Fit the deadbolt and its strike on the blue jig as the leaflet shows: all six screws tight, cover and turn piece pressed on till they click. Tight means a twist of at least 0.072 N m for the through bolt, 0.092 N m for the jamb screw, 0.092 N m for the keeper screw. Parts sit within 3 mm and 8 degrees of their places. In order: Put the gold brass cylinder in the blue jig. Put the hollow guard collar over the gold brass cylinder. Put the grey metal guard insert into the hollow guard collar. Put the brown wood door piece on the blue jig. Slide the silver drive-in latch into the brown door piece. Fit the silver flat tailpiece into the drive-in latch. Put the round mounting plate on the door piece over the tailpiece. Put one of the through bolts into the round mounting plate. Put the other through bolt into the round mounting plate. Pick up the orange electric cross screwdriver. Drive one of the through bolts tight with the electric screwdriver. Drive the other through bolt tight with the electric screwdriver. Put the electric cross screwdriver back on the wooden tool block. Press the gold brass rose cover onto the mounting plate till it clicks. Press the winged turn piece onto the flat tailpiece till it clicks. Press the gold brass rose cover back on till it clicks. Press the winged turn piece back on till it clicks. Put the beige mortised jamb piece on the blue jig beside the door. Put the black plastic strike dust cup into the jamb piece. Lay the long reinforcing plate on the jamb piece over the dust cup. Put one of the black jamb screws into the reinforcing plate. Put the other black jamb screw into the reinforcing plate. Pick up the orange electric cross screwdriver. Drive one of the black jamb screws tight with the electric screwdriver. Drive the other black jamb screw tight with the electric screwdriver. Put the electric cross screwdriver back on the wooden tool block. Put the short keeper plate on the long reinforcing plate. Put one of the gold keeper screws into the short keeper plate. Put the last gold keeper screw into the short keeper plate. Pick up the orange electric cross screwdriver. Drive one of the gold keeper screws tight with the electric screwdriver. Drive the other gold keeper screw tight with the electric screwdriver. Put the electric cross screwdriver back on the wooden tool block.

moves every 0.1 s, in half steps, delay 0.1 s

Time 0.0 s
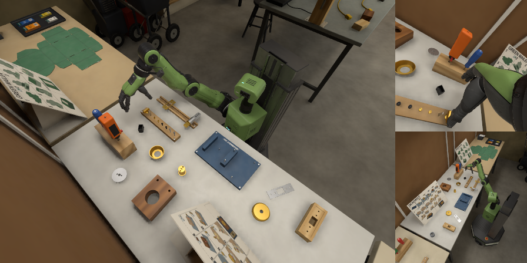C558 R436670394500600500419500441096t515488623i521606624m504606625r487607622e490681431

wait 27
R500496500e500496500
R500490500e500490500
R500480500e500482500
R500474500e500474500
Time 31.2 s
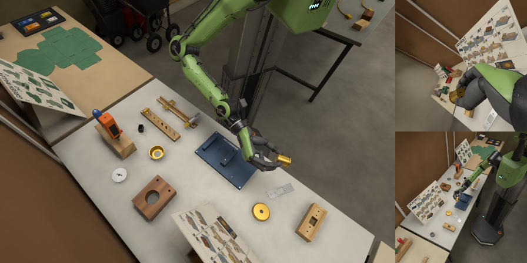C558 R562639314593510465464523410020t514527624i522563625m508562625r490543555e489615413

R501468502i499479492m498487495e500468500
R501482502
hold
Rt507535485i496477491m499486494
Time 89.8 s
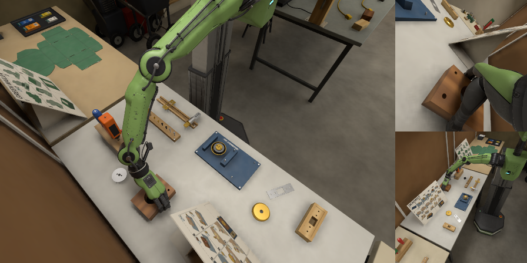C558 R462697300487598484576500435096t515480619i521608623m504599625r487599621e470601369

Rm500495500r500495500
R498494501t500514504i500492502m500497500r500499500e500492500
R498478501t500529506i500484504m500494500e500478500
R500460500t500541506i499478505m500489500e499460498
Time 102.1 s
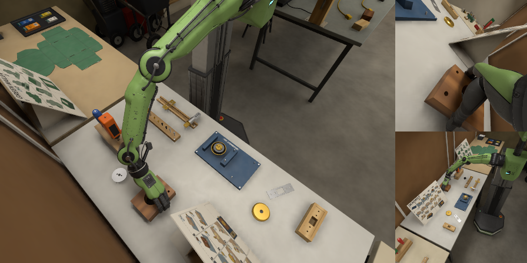C558 R461697301487598485576500435096t515481620i520610621m504603625r488603622e469601369

Rt503496498i500505497m500508497r500508497
Rt501498498i500501500
Rt500502500i500496503
hold
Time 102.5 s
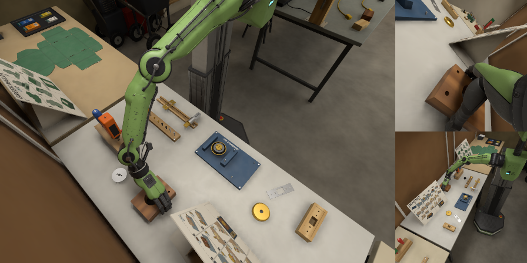C558 R461698301487598484576500435096t516479619i520616619m504612622r488612619e470601369

Rt499502501
hold
hold
R500496500t500501500
R500490500i501500500e500490500
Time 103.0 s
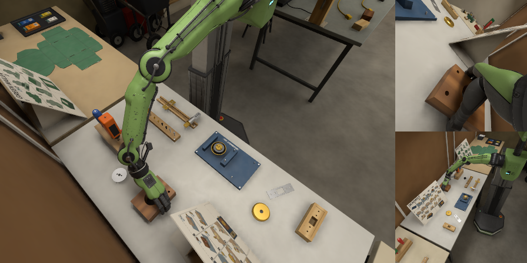C558 R461698301487598484576500435096t515481620i520612621m504612622r488612619e470601369

R500484500e500484500
R503486501
hold
hold
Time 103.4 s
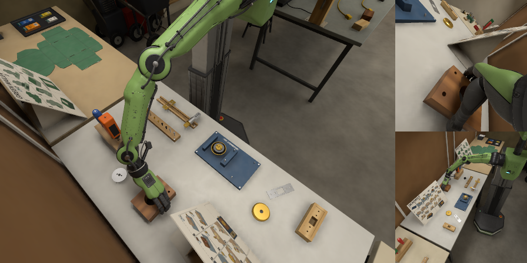C558 R461695300487598484576500435096t515482620i521612621m504612622r488612619e469599369

hold
hold
Rt500498500i500496502m500496503r499503500
Rt501507503i500485504m500485502
Rt502512504i501485504m499485502
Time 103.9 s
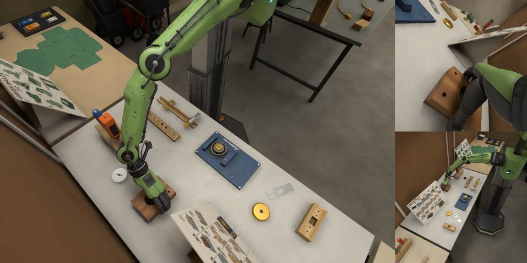C558 R461695301487598484576500435096t515482620i521611621m504611623r488613619e469598369

Rt502517504i500488503m499484501
Rt503523505i499498501m499486500
Rt503528506i499487502m499485500
Rm500485500
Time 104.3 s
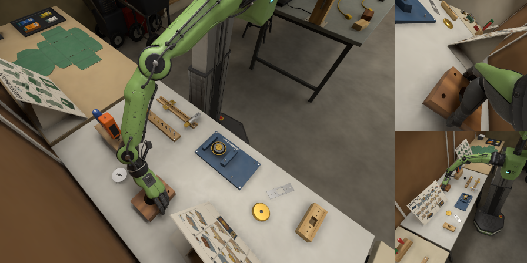C558 R461695301487598484576500436096t517489623i521602625m503599625r487615619e469598369

Rt501526505
Rt501528505
Ri501488502
hold
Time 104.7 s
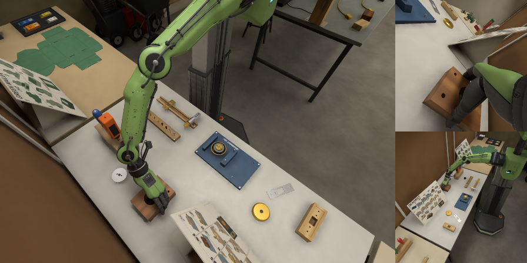C558 R461695301486598485576501436096t517486623i521600625m503599625r487615619e469598369

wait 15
R500500500
R500492500e501496504
R500484500e501488504
R500482500
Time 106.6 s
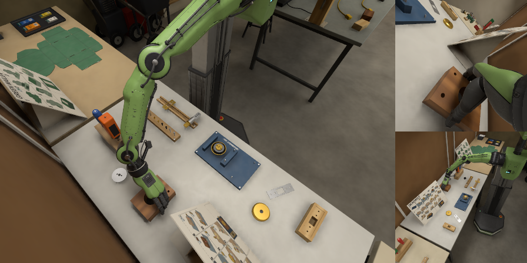C558 R461693300487598485576500435096t518487623i522600625m503599625r487615619e469596369

R501490502
R501494502
hold
hold
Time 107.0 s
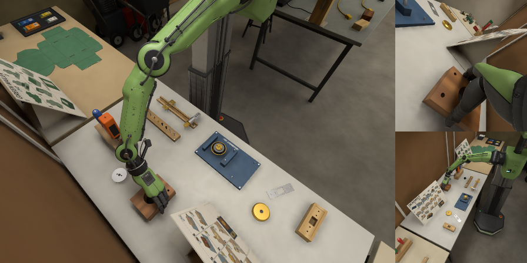C558 R461692301487598485576500436096t518487623i522600625m503599625r487615619e469595369

hold
hold
hold
hold
hold
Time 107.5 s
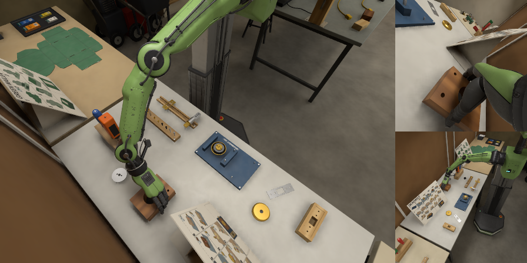C558 R461692301487598485576500436096t518487623i522600625m503599625r487615619e469595369

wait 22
R502494499
R502480499e500482500
R501464502e500466500
R501450502e499452498
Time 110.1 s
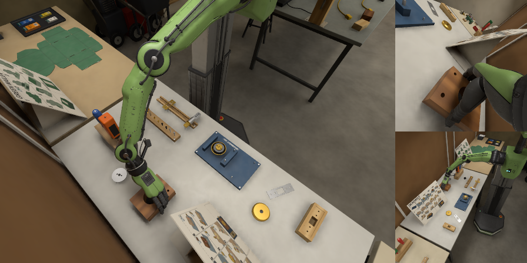C558 R461690300487598485576500435096t518487623i522600625m503599625r487615619e470592369

R501444502e499448496
R503444501e499448496
R501454502e500454500
R501470502e501470502
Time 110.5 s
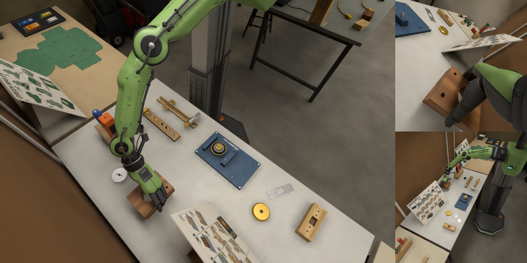C558 R461679300487598485577500436096t518487623i522600625m503599625r487615619e469581369

R501486502
hold
hold
hold
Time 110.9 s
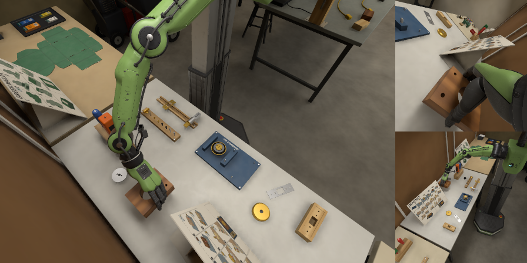C558 R461677301487598485576500435096t518487623i522600625m503599625r487615619e469580369

hold
R501498502500502500500
R500498500502506499500
R501500497503512501500
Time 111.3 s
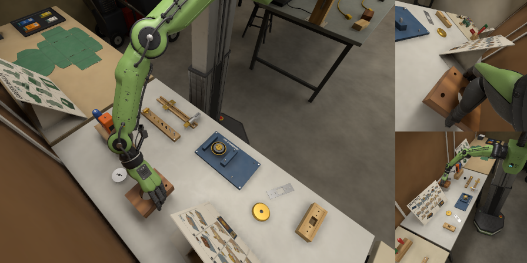C558 R461677301487598486575500434096t518487623i522600625m503599625r487615619e469580369

R502504493503518501500
R505506490501522502500
R508506491501522502500
R510506493503524501500
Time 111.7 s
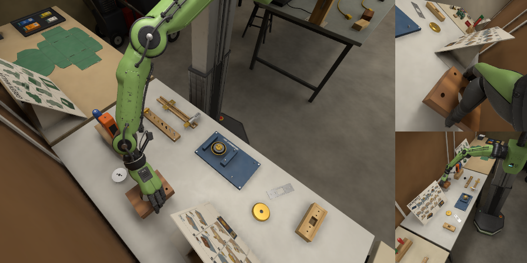C558 R462678299484598489565502424096t518487623i522600625m503599625r487615619e469579369

R510508493502524499500
R512508492500524500500
R517508495500524500500
R522508497501524502500
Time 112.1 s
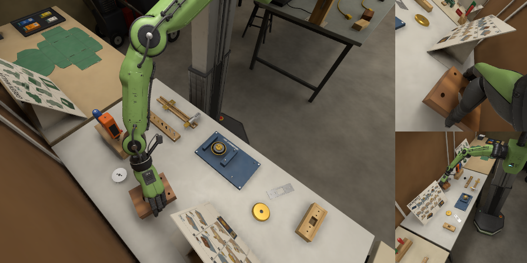C558 R465680298483598493551503414096t518487623i522600625m503599625r487615619e469578369

R525508500501524502500
R531508505500522500500
R535506510500522500500
R538506515500522500500
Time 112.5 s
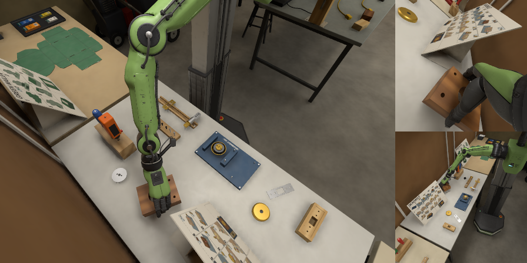C558 R470682299481598495537503407096t518487623i522600625m503599625r487615619e469577368

R545506522500520500500
R548506527500518500500
R552504532501516502500
R554500537501514502500
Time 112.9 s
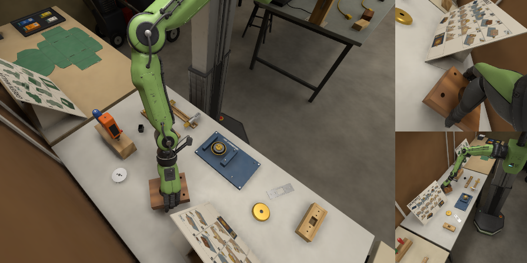C558 R480684304480598498522502403096t518487623i522600625m503599625r487615619e468576369

R555498541501512502500
R554494546501510502500
R553492548500510500500
R554490550500510500500
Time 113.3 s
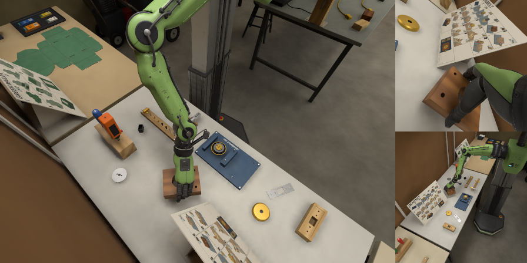C558 R490684312479598499515503401096t518487623i522600625m503599625r487615619e468576369

R552488551500510500500
R550486551500510500500
R547484550500512500500
R545482551498514501500
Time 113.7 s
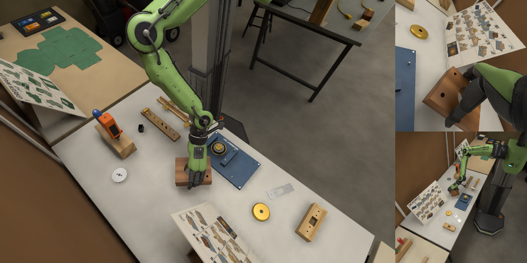C558 R502681323479598501506502400096t518487623i522600625m503599625r487615619e467578372

R543480549498516501500
R539480544498518501500
R538480540498520501500
R534482535498522501500
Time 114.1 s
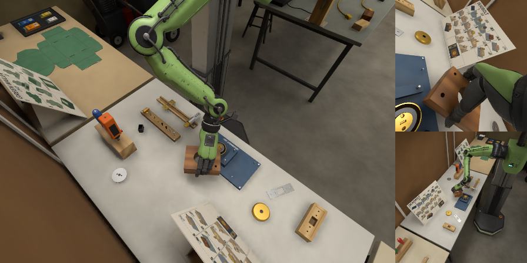C558 R509677331479598502495501400096t518487623i522600625m503599625r487615619e467582375

R528484529498524501500
R524488524498524501500
R521490521498524501500
R521494519500524500500
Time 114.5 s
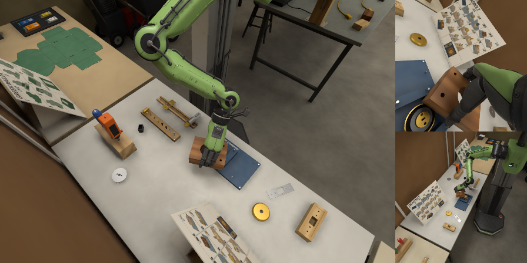C558 R515674337479598504475499403096t519487623i522600625m503599625r487615619e469592381

R520496517499524498500
R520498517499524498500
R520500517500524500500
R520500517502524499500
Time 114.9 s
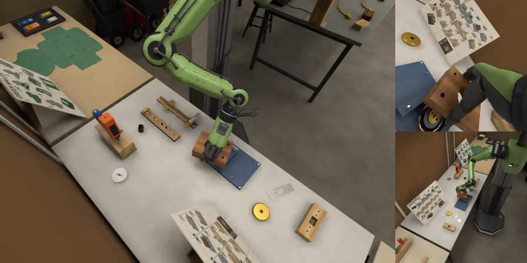C558 R519674340481598507461499408096t519487623i522600625m503599625r487615619e472598385

R520500517502524499500
R523502518502524499500
R524502517504522499500
R524504517504520501500
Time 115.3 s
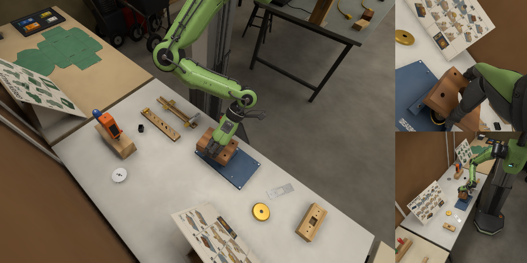C558 R524674345484598512444501417096t519487623i522600625m503599625r487615619e480608389

R522504516504520501500
R516502512502516499500
R511500509502510499500
hold
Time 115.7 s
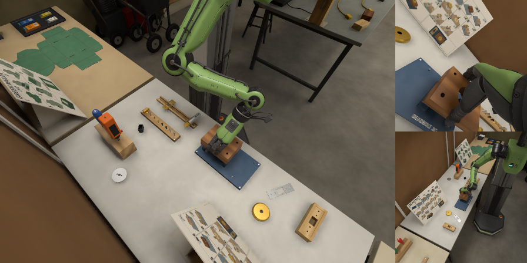C558 R527675347485598516435503424096t519487623i522600625m503599625r487615619e485612391

hold
R503498501
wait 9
R499500503
R497502505
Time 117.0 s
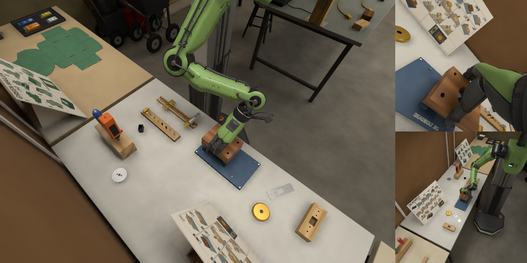C558 R528675347485598517434503425096t519487623i522600625m503599625r487615619e486613391

hold
hold
hold
R501500502
R501508502e500512500
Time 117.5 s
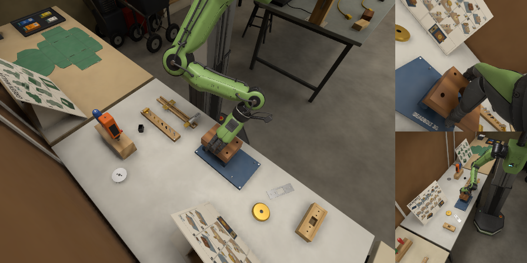C558 R527676348486598517434503425096t519487623i522600625m503599625r487615619e485613391

R501520502e499526498
R503526501e499532498
R503520501
hold
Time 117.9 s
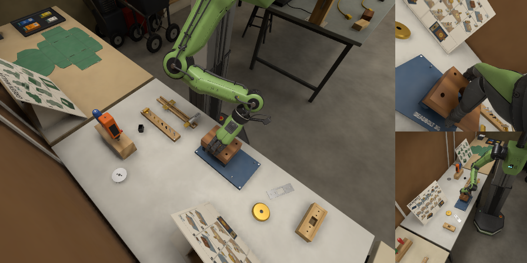C558 R527680348485598517434503425096t519487623i522600625m503599625r487615619e485617391

hold
hold
hold
hold
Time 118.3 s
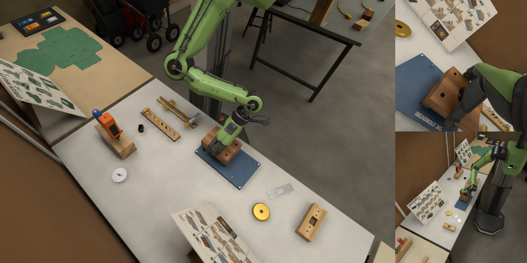C558 R527681348486598517434503425096t519487623i522600625m503599625r487615619e485618392

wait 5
Re499506498
R501506502e499512498
R501518502e499522498
R502524499e500528500
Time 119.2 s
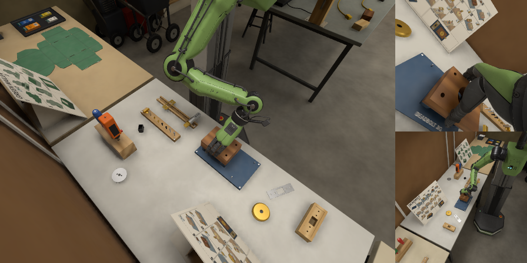C558 R527683348485598517434503425096t518487623i522600625m503599625r487615619e485620391

R502522499e502524499
hold
hold
hold
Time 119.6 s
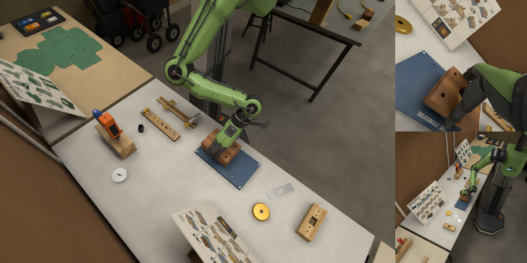C558 R527685348485598517434503425096t518487623i522601624m503599625r487615619e485623391

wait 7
Rt497493497i500508498m500510499
Rt496485493i501515495m500515497
Rt496482491i502515495m500515497
R498502501i501511495m500512497
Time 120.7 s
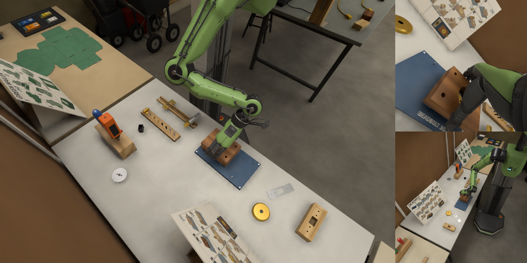C558 R527685348485598517434503425096t515478619i522611621m503610624r487615619e485623391

Rt499497498i500503499m501505500
Rt499502501i499499501m501502501
Ri499497502m501499502
Rt500502501
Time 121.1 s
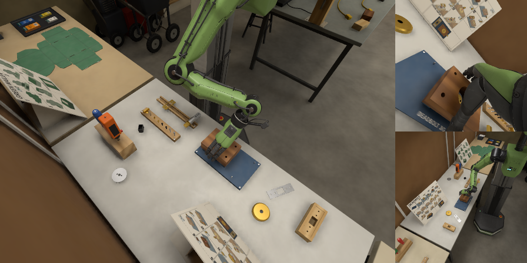C558 R527686348485598517434503425096t513472616i522616620m504618623r487615619e485623391

hold
hold
R500496500
R500482500e500482500
R500466500e500464500
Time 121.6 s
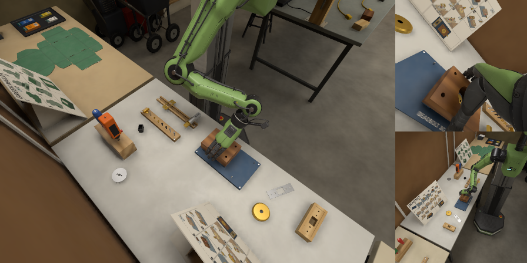C558 R527685348485598517434503425096t513474616i522614621m504617624r487615619e485623391

R500456500e500454500
R500456500e500456500
R500466500e500466500
R500484500
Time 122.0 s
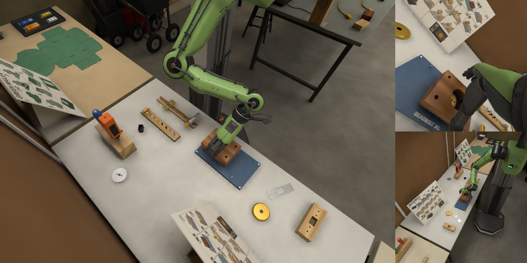C558 R527676348485598517434503425096t513474616i522614621m504617624r487615619e485613391

hold
hold
B500500497
B500500489
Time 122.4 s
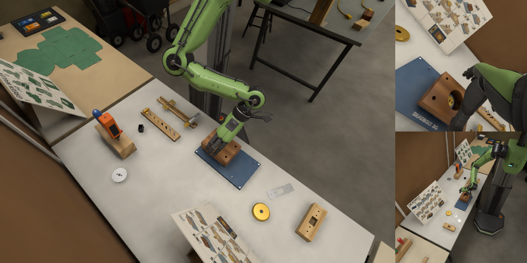C558 R527675348485598517434503425096t513474616i522614621m504617624r487615619e485613391

B500500477
B500500464
R498500501 B500500452
B500500442
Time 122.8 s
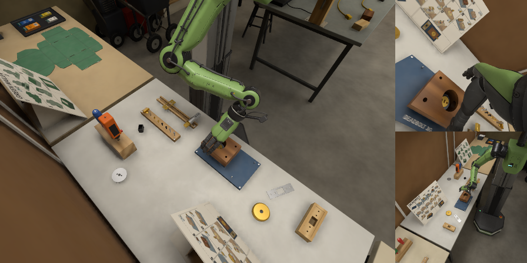C558 R521675349486597518430503428096t513474616i522614621m504617624r487615619e481613395

B500500434
B500500427
B500500422
R498500501 B500500420
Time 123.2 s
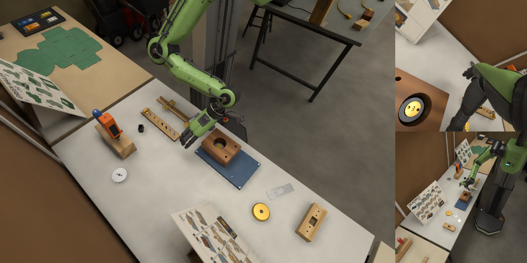C558 R497675356490598520417503445096t513474616i522614621m504617624r487615619e467613412

B500500420
B500500421
B500500424
B500500429
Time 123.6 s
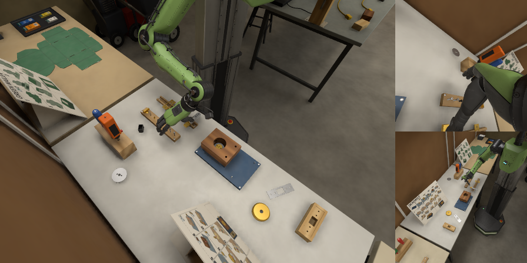C558 R474675370495598522406503466096t513474616i522614621m504617624r487615619e457613430

B500500436
R502498499 B500500445
B500500456
B500500468
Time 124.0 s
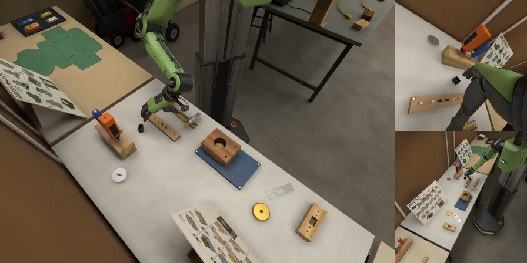C558 R460675382499598522402503481096t513474616i522614621m504617624r487615619e454613442

B500500480
B498500492
R501500497 B489500499
B474500502
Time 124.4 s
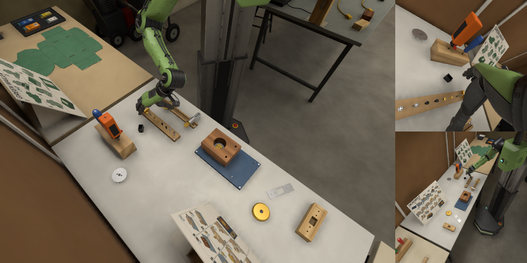C558 R455675388500598522401503488096t513474616i522614621m504617624r487615619e452613449

B461500501
B457500500
B463500500
B478500500
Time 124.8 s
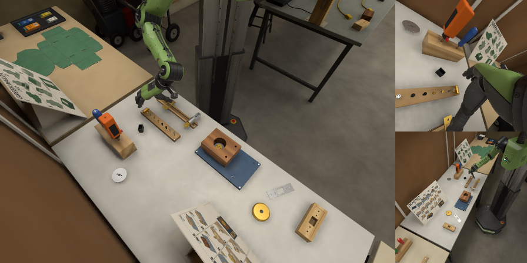C558 R451675403500598522401503488096t513474616i522614621m504617624r487615619e449613464

B493500505
B500500515
B501500531
B500500546
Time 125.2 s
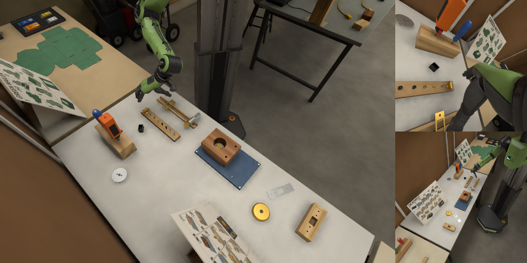C558 R452675404500598522401503486096t513474616i522614621m504617624r487615619e449613465

R500496506 B500500558
B500500567
B500500573
B500500576
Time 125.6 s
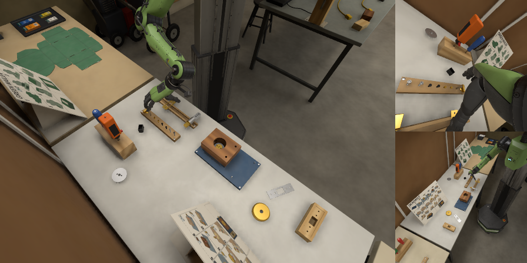C558 R467675390496598522405503468096t513474616i522614621m504617624r487615619e454613446

B500500574
B500500569
B500500561
B500500551
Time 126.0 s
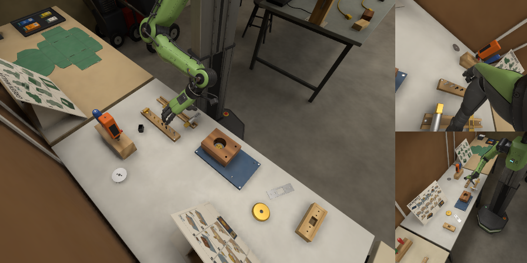C558 R486675378492597521413503451096t513474616i522614621m504617624r487615619e461613434

B500500537
B500500522
R499500503
hold
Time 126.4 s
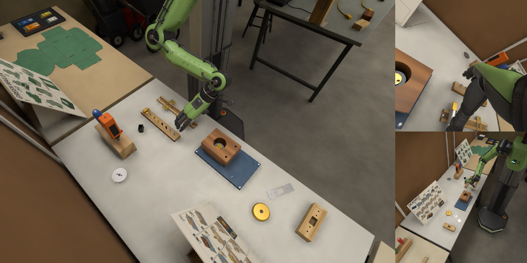C558 R498675373489597520419503441096t513474616i522614621m504617624r487615619e466613425

R499500503
hold
hold
hold
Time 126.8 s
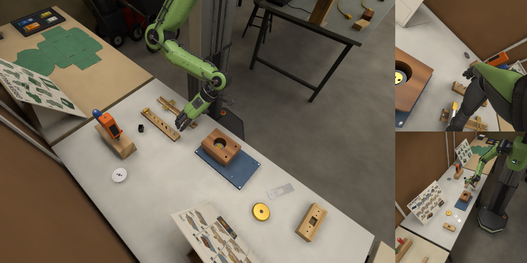C558 R498675373490598520419503441096t513474616i522614621m504617624r487615619e466613425

Rt500501501i499499500m500496501
Rt500505503i497497502m500473500r500483503
Rt501509504i495494502m500443485r501447495
Rt502510504i495494502m501438460r503430466
